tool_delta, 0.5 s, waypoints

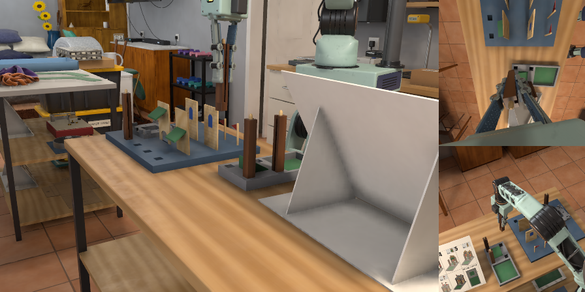R 9 123 984, -2 99 -10, 68 9 73, 19. Base. Camera 1183, 0 29 96, 100 -1 0

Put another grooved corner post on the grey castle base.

R479512591501498534481 B500500500
